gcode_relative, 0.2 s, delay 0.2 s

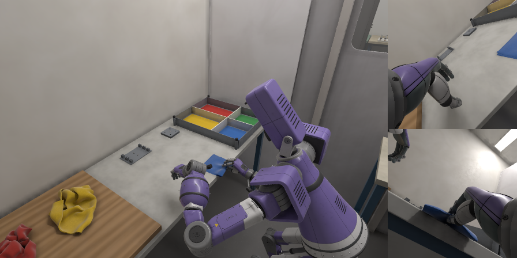R 465 -115 825, 92 2 -40, 40 1 92, 0, tips 15 38 125, 21 53 126, 4 52 126, -13 47 122. L 534 186 903, 15 -4 -99, -95 26 -15, 59, tips 14 -10 124, 21 -84 125, 4 -84 125, -13 -85 121. Base. Camera -66 855 1760, 52 -67 -52, -80 -60 -2

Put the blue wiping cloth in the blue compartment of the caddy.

T1 G91 G1 X16.5 Y0.6 Z21.0 A-0.3 B5.2 C0.8 S0.0
T2 G91 G1 X0.0 Y0.0 Z0.0 A0.0 B0.0 C0.0 S59.4
